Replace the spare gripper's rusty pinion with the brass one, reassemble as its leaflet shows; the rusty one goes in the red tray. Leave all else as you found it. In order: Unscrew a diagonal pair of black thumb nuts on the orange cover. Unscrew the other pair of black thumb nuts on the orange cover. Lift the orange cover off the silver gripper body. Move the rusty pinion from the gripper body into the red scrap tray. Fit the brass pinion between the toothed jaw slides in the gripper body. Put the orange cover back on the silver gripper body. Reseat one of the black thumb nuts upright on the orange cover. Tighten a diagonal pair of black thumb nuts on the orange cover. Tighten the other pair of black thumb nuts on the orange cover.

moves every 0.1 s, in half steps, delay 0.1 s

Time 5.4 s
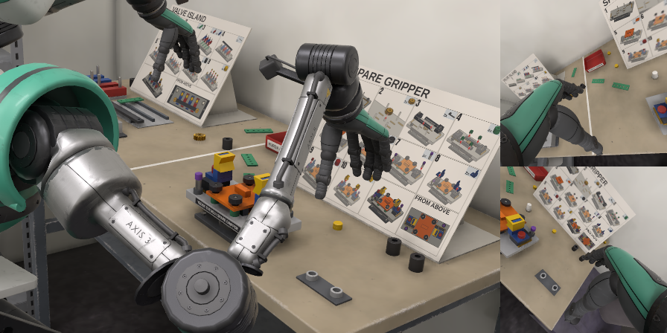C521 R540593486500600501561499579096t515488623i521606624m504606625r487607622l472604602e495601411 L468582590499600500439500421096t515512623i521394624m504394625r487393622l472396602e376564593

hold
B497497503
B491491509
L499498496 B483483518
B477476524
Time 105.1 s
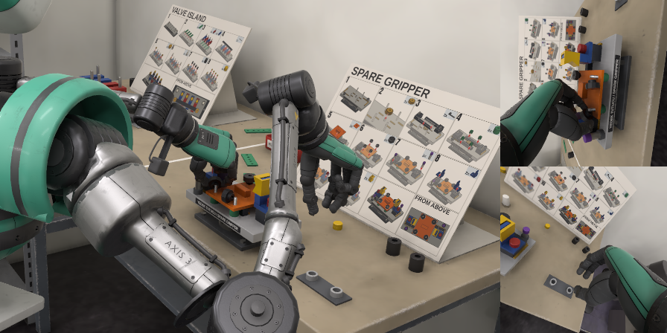C521 R535607494500600500581500558019t515530624i524564625m506564625r490540566l478539559e507607410 L491624549502582557400500503010t515472624i516438625m506456572r490460563l479461557e388583556

Lm500500497r500500497l500500498
Lm500500497r500500497l500500498
hold
Lm500500497r500499497l500499498
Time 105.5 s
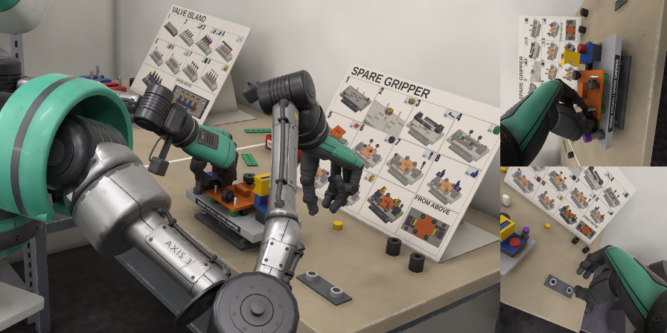C521 R535607494500600500581500558019t515530624i524564625m506564625r490540566l478539559e507607410 L491624549502582557400500503010t515471624i516438625m506456567r491460559l479460553e388583556

hold
L500496500m500500497l500499498
L500488500m500500497r499499499
L500478498
L498472498
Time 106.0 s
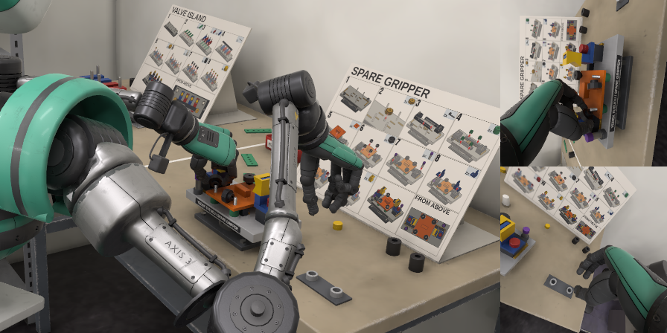C521 R535607494500600500581500558019t515530624i524564625m506564625r490540566l478539559e507607410 L491622549502582557400500503010t515471624i516438625m506456563r490459557l478459551e388582556

L498468500r500499499l500499500
L498456500
L497446505
L480452524496490499500
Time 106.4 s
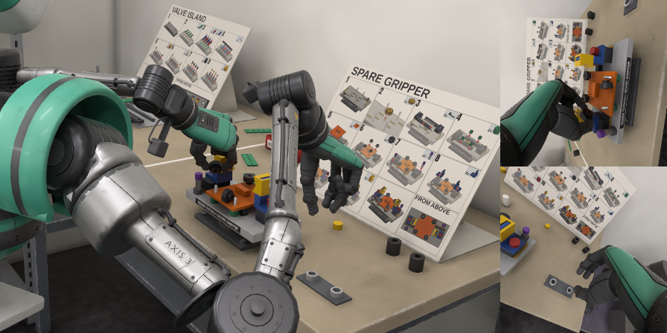C521 R535607494500600500581500558019t515530624i524564625m506564625r490540566l478539559e507607410 L491613549502582557400500503010t515471624i516438625m506456563r490458556l478458551e388579556

L461472545489478498500e466488518
L447490561487472496500e455496522
L442502566487470496500
L442514568486470498500
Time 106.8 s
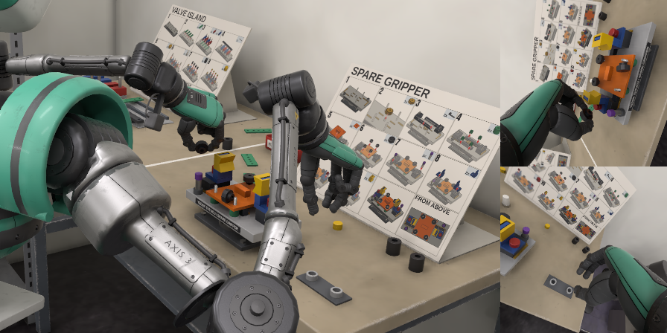C521 R535607494500600500581500558019t515530624i524564625m506564625r490540566l478539559e506607409 L481610560494587550401502484010t515471624i516438625m506456563r490458556l478458551e380578560

L446524568488472498500
L456542564490476500500
L463554559492480499500
L465560557492480499500
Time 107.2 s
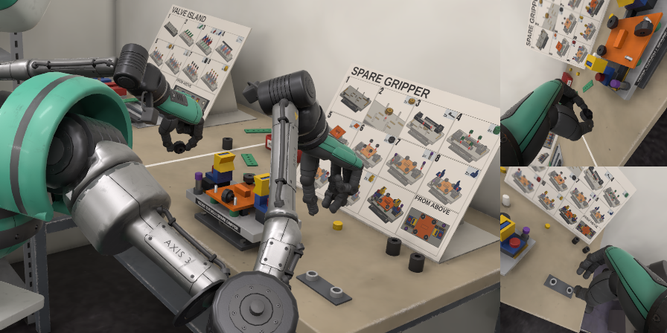C521 R535607494500600500581500558019t515530624i524564625m506564625r490540566l478539559e506607409 L471618573487591540406501467010t515471624i516438625m506456563r490458556l478458551e371583563

L466562554491482497500e468524505
L473568543493486497500
L481570530496490499500
L490560516498494500500
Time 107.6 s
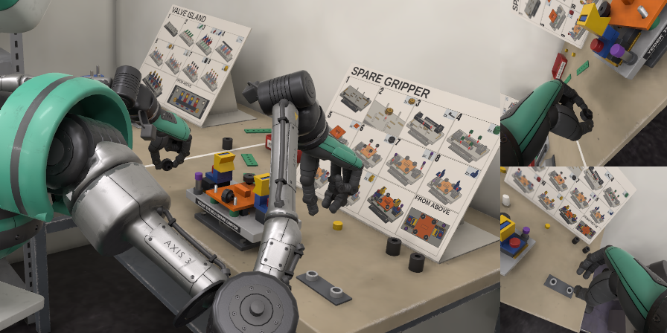C521 R535607494500600500581500558019t515530624i524564625m506564625r490540566l478539559e507607409 L465631582484593534410500457010t515471624i516438625m506456563r490458556l478458551e366588563

L497546505
L500526498
hold
L500500500t503487497m500499500r500499500
